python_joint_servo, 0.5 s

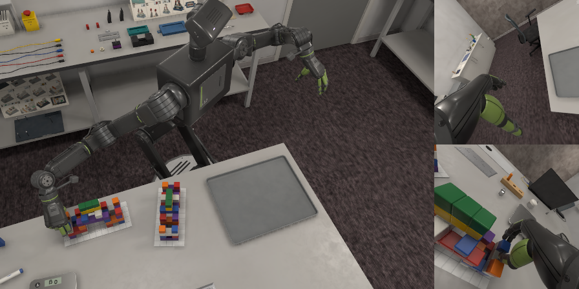R joints -45 24 92 74 76 -76 -59, -61 -696 101, 0 -1 -100, 87 -49 0, 29, tips 15 26 124, 23 71 125, 6 70 125, -10 43 56, -22 42 51. L joints 19 72 13 134 73 -98 38, 366 344 367, 0 0 -100, -100 0 0, 96, tips 15 12 123, 21 -106 124, 4 -106 125, -13 -107 122, -28 -104 102. Torso joints 446. Base. Camera 700 -839 1469, -33 49 -81, 79 61 6
right.servo_j([-0.793, 0.412, 1.614, 1.286, 1.328, -1.335, -1.034])
right.gripper.move(0.029)
right.move_thumb(0.015, 0.026, 0.124)
right.move_index(0.023, 0.071, 0.125)
right.move_middle(0.006, 0.070, 0.125)
right.move_ring(-0.010, 0.043, 0.056)
right.move_little(-0.022, 0.042, 0.051)
left.servo_j([0.336, 1.249, 0.219, 2.332, 1.278, -1.706, 0.657])
left.gripper.move(0.096)
left.move_thumb(0.015, 0.012, 0.123)
left.move_index(0.021, -0.106, 0.124)
left.move_middle(0.004, -0.106, 0.125)
left.move_ring(-0.013, -0.107, 0.122)
left.move_little(-0.028, -0.104, 0.102)
torso.move(0.446)
base.move(0.000, 0.000, 0.000)

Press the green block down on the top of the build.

right.servo_j([-0.823, 0.416, 1.641, 1.331, 1.342, -1.367, -0.988])
right.gripper.move(0.032)
right.move_thumb(0.015, 0.023, 0.124)
right.move_index(0.024, 0.070, 0.125)
right.move_ring(-0.010, 0.041, 0.063)
right.move_little(-0.022, 0.040, 0.056)
